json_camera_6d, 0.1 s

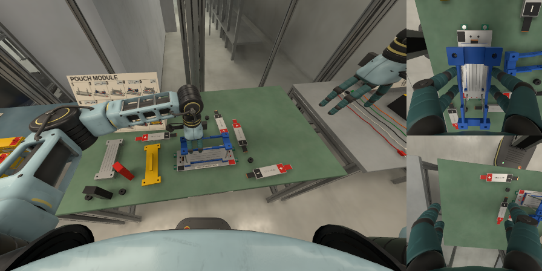R 439 -100 415, 0 58 82, -97 20 -14, 112, tips 19 -66 131, 19 66 131, -19 66 131, -19 -66 131. L -35 32 557, 1 58 81, -12 -81 58, 54, tips 19 35 131, 19 -35 131, -19 -35 131, -19 35 131. Base. Head 0 54. Camera 621, 0 -58 -81
{"right": {"position": [0.439, -0.100, 0.415], "rotation": [0.247, 0.790, -0.561, -0.969, 0.202, -0.141], "gripper": 0.112, "thumb": [0.019, -0.066, 0.131], "index": [0.019, 0.066, 0.131], "middle": [-0.019, 0.066, 0.131], "ring": [-0.019, -0.066, 0.131]}, "left": {"position": [-0.035, 0.032, 0.557], "rotation": [-0.992, 0.107, -0.064, -0.124, -0.807, 0.577], "gripper": 0.054, "thumb": [0.019, 0.035, 0.131], "index": [0.019, -0.035, 0.131], "middle": [-0.019, -0.035, 0.131], "ring": [-0.019, 0.035, 0.131]}, "base": [0.000, 0.000, 0.000], "head": [0.002, 0.950]}

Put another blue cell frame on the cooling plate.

{"right": {"position": [0.440, -0.100, 0.415], "rotation": [0.247, 0.790, -0.562, -0.969, 0.203, -0.140], "gripper": 0.112, "thumb": [0.019, -0.066, 0.131], "index": [0.019, 0.066, 0.131], "middle": [-0.019, 0.066, 0.131], "ring": [-0.019, -0.066, 0.131]}, "left": {"position": [-0.034, 0.036, 0.561], "rotation": [-0.992, 0.103, -0.069, -0.124, -0.823, 0.555], "gripper": 0.039, "thumb": [0.019, 0.022, 0.129], "index": [0.019, -0.014, 0.127], "middle": [-0.019, -0.015, 0.127], "ring": [-0.019, 0.014, 0.127]}, "base": [0.000, 0.000, 0.000], "head": [0.002, 0.950]}
